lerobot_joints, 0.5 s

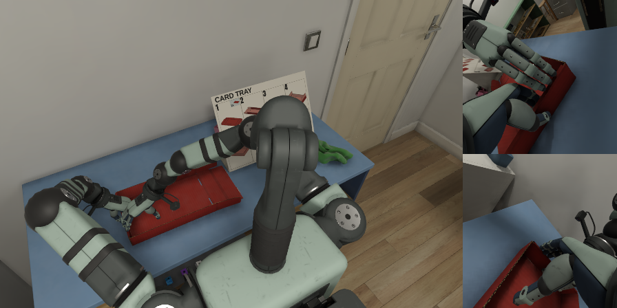R joints 111 -6 56 81 14 -18 -72, 453 181 64, 1 5 -100, 6 100 5, 81, tips 12 -11 103, 18 89 104, 3 88 106, -10 90 102. L joints 121 25 11 81 -10 -53 -108, 516 231 30, 2 10 -99, 20 97 10, 6, tips 13 -32 103, 18 -52 105, 4 -49 103, -11 -49 102. Torso joints 741. Base. Camera -152 192 911, 62 -34 -71, -48 -88 0
{"right_j1.pos": 111.0, "right_j2.pos": -6.3, "right_j3.pos": 55.6, "right_j4.pos": 81.0, "right_j5.pos": 13.9, "right_j6.pos": -18.3, "right_j7.pos": -71.6, "right_grip.pos": 100, "right_thumb_x.pos": 12.2, "right_thumb_y.pos": -10.6, "right_thumb_z.pos": 102.7, "right_index_x.pos": 17.7, "right_index_y.pos": 88.9, "right_index_z.pos": 104.0, "right_middle_x.pos": 3.1, "right_middle_y.pos": 88.3, "right_middle_z.pos": 105.9, "right_ring_x.pos": -10.2, "right_ring_y.pos": 89.7, "right_ring_z.pos": 102.1, "left_j1.pos": 120.5, "left_j2.pos": 24.8, "left_j3.pos": 10.8, "left_j4.pos": 80.5, "left_j5.pos": -10.1, "left_j6.pos": -52.6, "left_j7.pos": -107.9, "left_grip.pos": 7, "left_thumb_x.pos": 13.3, "left_thumb_y.pos": -32.4, "left_thumb_z.pos": 102.8, "left_index_x.pos": 18.5, "left_index_y.pos": -52.2, "left_index_z.pos": 104.8, "left_middle_x.pos": 4.1, "left_middle_y.pos": -49.2, "left_middle_z.pos": 103.4, "left_ring_x.pos": -10.9, "left_ring_y.pos": -49.3, "left_ring_z.pos": 101.6, "t1.pos": 741.1, "forward.pos": 0.0, "left.pos": 0.0, "turn_left.pos": 0.0}

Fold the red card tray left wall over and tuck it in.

{"right_j1.pos": 113.7, "right_j2.pos": -6.9, "right_j3.pos": 56.3, "right_j4.pos": 81.0, "right_j5.pos": 15.9, "right_j6.pos": -20.7, "right_j7.pos": -69.7, "right_grip.pos": 100, "right_thumb_x.pos": 12.3, "right_thumb_y.pos": -10.7, "right_thumb_z.pos": 102.6, "right_index_x.pos": 17.3, "right_index_y.pos": 89.4, "right_index_z.pos": 104.2, "right_middle_x.pos": 2.5, "right_middle_y.pos": 85.9, "right_middle_z.pos": 106.1, "right_ring_x.pos": -10.9, "right_ring_y.pos": 90.3, "right_ring_z.pos": 102.3, "left_j1.pos": 120.8, "left_j2.pos": 24.8, "left_j3.pos": 10.6, "left_j4.pos": 80.9, "left_j5.pos": -10.1, "left_j6.pos": -52.4, "left_j7.pos": -107.9, "left_grip.pos": 28, "left_thumb_x.pos": 13.0, "left_thumb_y.pos": -21.3, "left_thumb_z.pos": 104.9, "left_index_x.pos": 18.0, "left_index_y.pos": -57.2, "left_index_z.pos": 105.9, "left_middle_x.pos": 3.1, "left_middle_y.pos": -56.8, "left_middle_z.pos": 105.2, "left_ring_x.pos": -10.9, "left_ring_y.pos": -57.3, "left_ring_z.pos": 101.6, "t1.pos": 741.1, "forward.pos": 0.0, "left.pos": 0.1, "turn_left.pos": 0.0}
